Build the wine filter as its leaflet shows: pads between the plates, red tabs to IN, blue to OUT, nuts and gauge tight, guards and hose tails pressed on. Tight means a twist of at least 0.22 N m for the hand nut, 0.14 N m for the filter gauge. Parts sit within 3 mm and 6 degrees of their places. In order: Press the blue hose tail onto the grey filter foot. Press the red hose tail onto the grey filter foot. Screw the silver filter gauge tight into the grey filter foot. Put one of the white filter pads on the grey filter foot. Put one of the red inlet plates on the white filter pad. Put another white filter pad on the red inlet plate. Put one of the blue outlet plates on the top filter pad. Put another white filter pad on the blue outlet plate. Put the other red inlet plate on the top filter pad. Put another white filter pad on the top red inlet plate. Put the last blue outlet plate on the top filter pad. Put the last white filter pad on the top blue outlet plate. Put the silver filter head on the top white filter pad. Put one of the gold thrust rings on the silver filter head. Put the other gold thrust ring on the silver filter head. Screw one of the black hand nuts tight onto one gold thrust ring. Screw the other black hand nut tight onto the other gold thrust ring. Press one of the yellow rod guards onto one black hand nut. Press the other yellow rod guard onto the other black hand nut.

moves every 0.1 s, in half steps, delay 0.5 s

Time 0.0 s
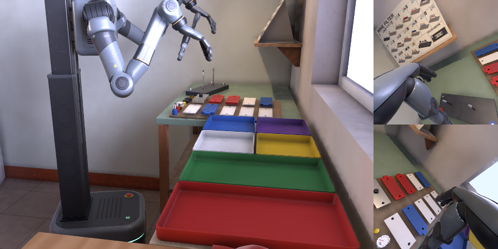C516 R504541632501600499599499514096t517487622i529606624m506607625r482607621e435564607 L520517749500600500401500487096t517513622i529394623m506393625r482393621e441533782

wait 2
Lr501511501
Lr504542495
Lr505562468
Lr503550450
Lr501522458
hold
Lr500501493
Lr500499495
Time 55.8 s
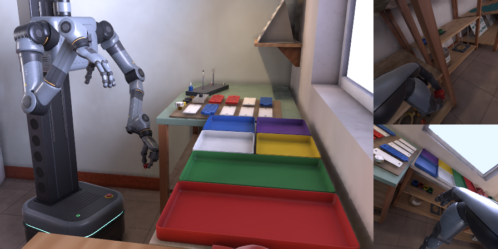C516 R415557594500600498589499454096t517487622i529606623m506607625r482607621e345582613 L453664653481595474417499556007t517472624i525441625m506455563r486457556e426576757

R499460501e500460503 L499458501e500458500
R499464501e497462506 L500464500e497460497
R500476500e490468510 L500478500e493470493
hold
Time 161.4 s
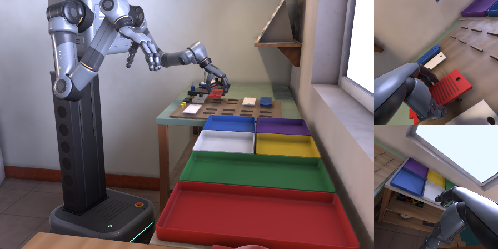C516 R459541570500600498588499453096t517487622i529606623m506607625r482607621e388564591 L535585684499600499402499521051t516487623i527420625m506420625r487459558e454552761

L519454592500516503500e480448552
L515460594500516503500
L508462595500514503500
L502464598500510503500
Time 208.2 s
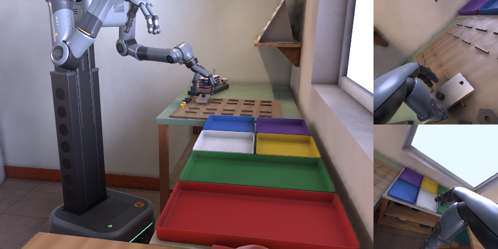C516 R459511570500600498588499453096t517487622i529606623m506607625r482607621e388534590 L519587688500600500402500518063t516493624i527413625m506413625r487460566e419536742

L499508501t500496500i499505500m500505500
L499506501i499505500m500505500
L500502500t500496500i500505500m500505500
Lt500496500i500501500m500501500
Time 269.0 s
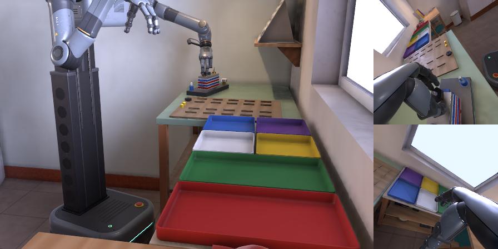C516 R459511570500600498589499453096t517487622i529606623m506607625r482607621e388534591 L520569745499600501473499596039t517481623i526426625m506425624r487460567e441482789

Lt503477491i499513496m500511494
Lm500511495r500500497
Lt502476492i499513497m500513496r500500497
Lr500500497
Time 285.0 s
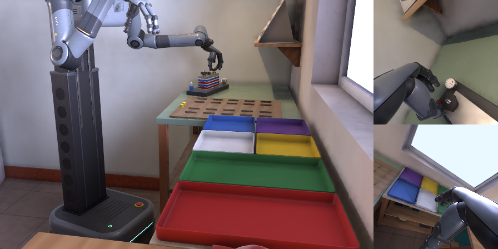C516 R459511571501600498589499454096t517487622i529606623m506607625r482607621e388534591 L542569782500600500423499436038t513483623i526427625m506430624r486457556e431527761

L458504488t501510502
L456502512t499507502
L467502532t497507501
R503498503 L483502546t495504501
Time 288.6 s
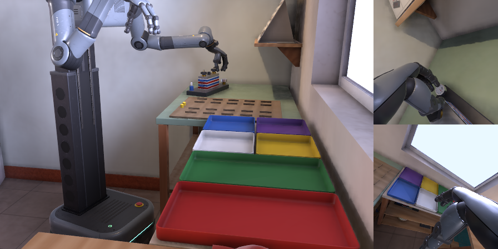C516 R459511570500600498588499453096t517487622i529606623m506607625r482607621e388534590 L544569772500600500423500436031t521474623i526427625m506427625r487460566e432529758

L539500526t497492499
R501500501 L548500504t500491499
R500500497 L543498478t503491500
L528498457t505493500
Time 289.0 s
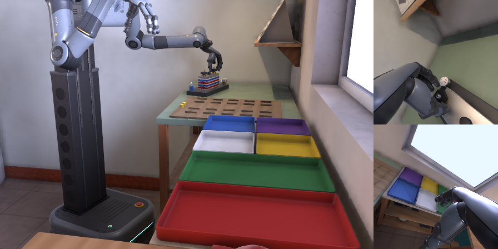C516 R459511570500600498588499453096t517487622i529606623m506607625r482607621e388534590 L538569778500600499423500436044t518487624i526427625m506427625r487460566e427528761

R497502494 L508500448t507498501
L483502453t506505501
L464504471t504510502
L453504497t501512502
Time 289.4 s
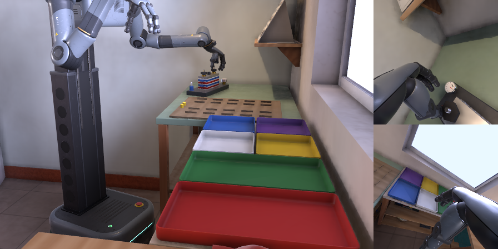C516 R460511571500600498589499454096t517487622i529606623m506607625r482607621e389534590 L545569781500600500423500436034t511477622i526427625m506427625r487460566e435527761

R500498503 L457506522t498512502
R501498504 L472504540t495509501
R503498506 L493504548t494504500
L516502543t494497499
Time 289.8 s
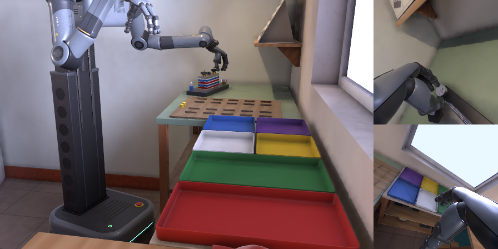C516 R459511570500600498588499453096t517487622i529606623m506607625r482607621e388534590 L544569772500600500423500436028t521471622i526427625m506427625r487460566e433529758

L533502523t496493499e532490511
R501500499 L545500498t498490499
L542498477t502489499
L531498457t507489500
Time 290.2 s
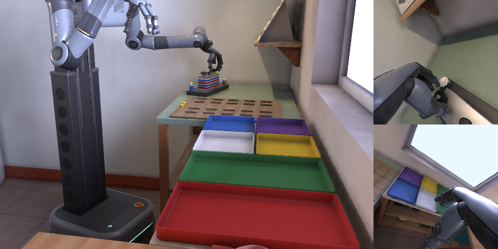C516 R459511570500600498588499453096t517487622i529606623m506607625r482607621e388534590 L538570778500600499423500436046t519489624i526427625m506427625r487460566e428528760

R500504494 L513500447t509492500
R499504493 L490502443t514500502
L466506458t512510504
L447508482t507519505
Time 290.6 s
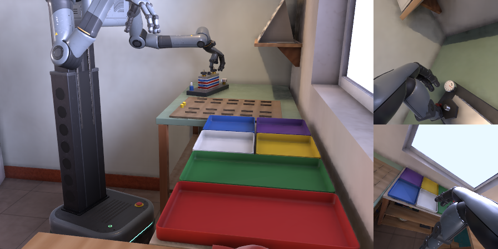C516 R459511571501600498589499454096t517487622i529606623m506607625r482607621e388534591 L544570781499600500423499436040t506483622i526427625m506427625r487460566e434527761

R497498500 L449506504t502522504
R500496506 L471500513t499515502
R505498509 L491502511t497505500
Lt495498500r500500501
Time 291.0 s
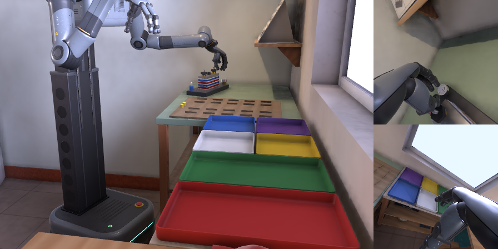C516 R459511570500600498588499453096t517487622i529606623m506607625r482607621e388534591 L544569772501600500423500437019t521462620i526427625m506427625r487460566e432529758

Lt496495499
hold
R494500497 L499498496
L500498494
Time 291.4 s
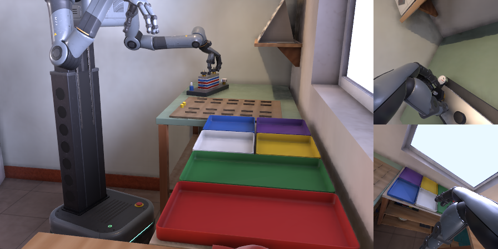C516 R459511571501600498588499453096t517487622i529606623m506607625r482607621e388534591 L537570773500600499423500436041t521484624i526427625m506427625r487460566e426529758

hold
hold
hold
hold
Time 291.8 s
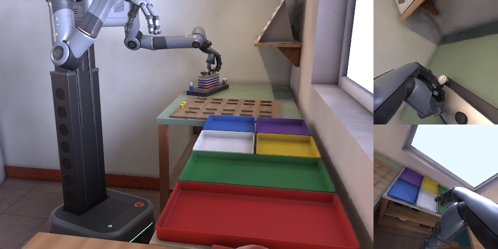C516 R459511570500600498589499453096t517487622i529606623m506607625r482607621e388534591 L537570773500600500423500436036t517480624i526427625m506427625r487460567e426529759

L499496499500484500500t500503500i500498500m500497500
L499496499500464500500t500498500i500504500m500504500e522514479
L502498496500440500500t500492500i499510500m500510500
L503500497500426500500t500488500i499513500m500513500
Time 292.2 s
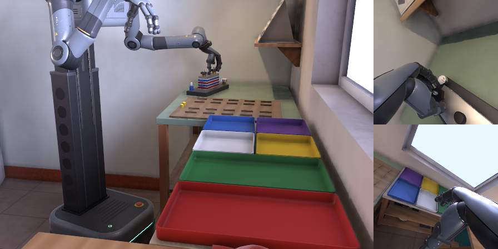C516 R460511570500600498589499453096t517487622i529606623m506607625r482607621e388534591 L537570773500600500423500436036t517479623i526427625m506427625r487460567e426529758

L500500497501446501500t500490500i500500499m500503499
Lt501495498i500504498m500503497r500500499
Lt504486496i499509497m500508496r500500497
L500500500500500500500t504478492i499516496m500514494
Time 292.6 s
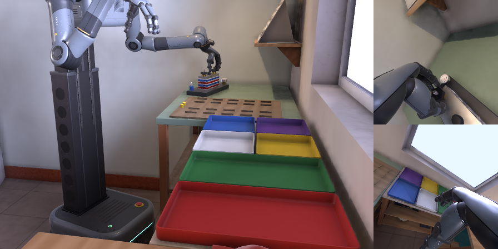C516 R459511571500600498589499453096t517487622i529606623m506607625r482607621e388534591 L537569773501600499442500419031t517478624i526430625m506431625r487460567e430532754

Lr500500497
Lt504476492i499516496m500513495r500500497
Lr500500497
L499498499500506500500r500500497
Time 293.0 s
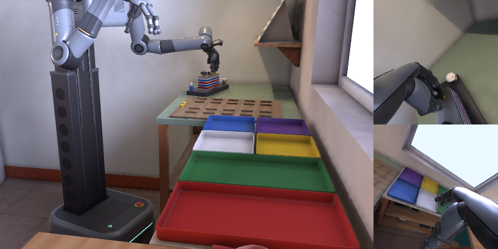C516 R459511570500600498589499453096t517487622i529606623m506607625r482607621e388534591 L537569773500600500462500407025t516473623i526431625m506433625r487460566e436534748

L499498499500538500500
L499498499500574500500r500499497e443474557
L500498497499592499500
L500498497497594500500
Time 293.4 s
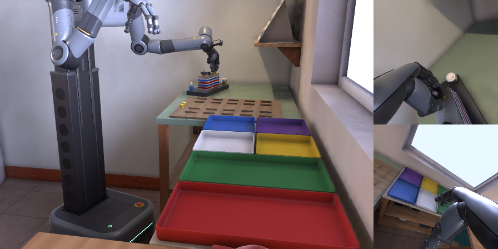C516 R459511570500600498589499453096t517487622i529606623m506607625r482607621e388534591 L537569773500600500462500407023t516473623i525432625m506434624r487460562e436534748

L502498496499594501500i499517495m500511496r500499498
L500500494500596500500e480424583
L500498494499596499500
L499500496497594500500
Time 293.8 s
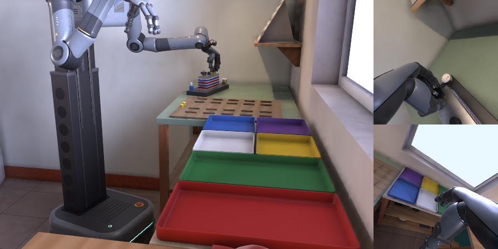C516 R459511571500600498589499454096t517487622i529606623m506607625r482607621e388534590 L537569773500600500426500433023t518473623i525431625m506435624r487459558e427529758

L499500496499594501500e538410563
L499500496499594501500
L499500496499594501500
L497498497499588501500t501476492r500499500
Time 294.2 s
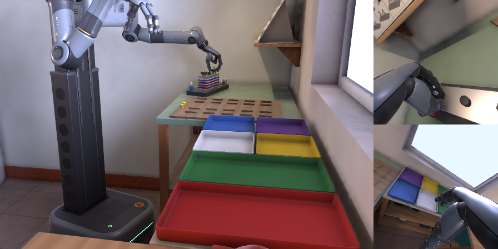C516 R459511571500600498589499454096t517487622i529606623m506607625r482607621e388534591 L537569772499600500400499497023t518473623i525432625m506435624r487458556e422514775

L497498494499558501500
hold
hold
L496498496
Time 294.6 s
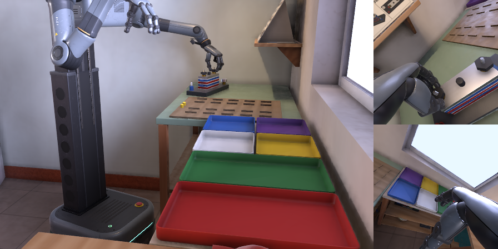C516 R459511571500600498588499453096t517487622i529606623m506607625r482607621e388534591 L536569772500600501421499561023t518473623i525432625m506436624r487458556e433499784

hold
hold
L496496496t500481494i499511497m500507497
Lt500493498i500504499m500502499
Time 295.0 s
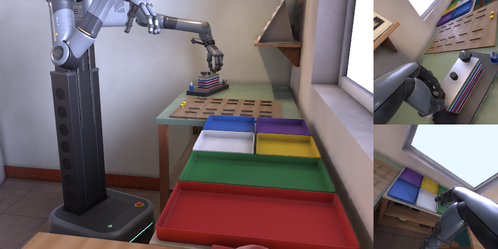C516 R459511571500600498588499453096t517487622i529606623m506607625r482607621e388534591 L536569772500600501438499579023t518474623i525432625m506436624r486457556e438499784

Lt500501500i500499500m500499500
L496496498i500499500m500499500
L496496498t501501500i500498500m500498500
Lt501501500i500498500m500498500
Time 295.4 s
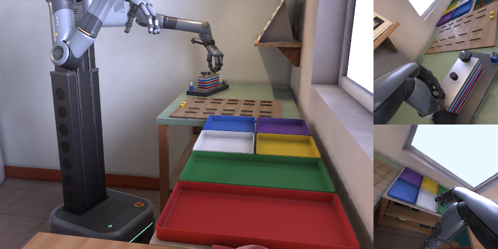C516 R460511571500600498588499453096t517487622i529606623m506607625r482607621e388534591 L536569772500600501438499579024t517474623i525432625m506436624r486457556e438499784

Lt500505500i500495500m500494500r500501502
Lt500508500i501494500m500490500r500501505
L500500500500494500500t499505500m500491499r500501505
L500502500499490499500t499495500i499506500m500504500r500502508
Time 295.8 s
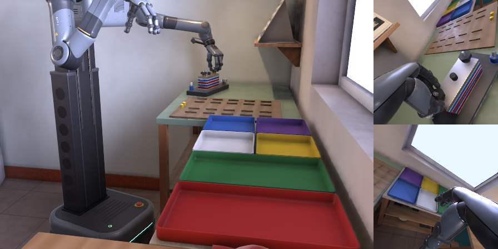C516 R459511570500600498588499453096t517487622i529606623m506607625r482607621e388534590 L536569771500600501439499579029t517477623i526431625m506433625r486457556e438499784

L500502500500490500500t499487500i499513499m500512500
L500502500500492500500t500487500i499513499m500512500
Lt500493500i500502500m500506500
Lt501495499i500504499m500502499
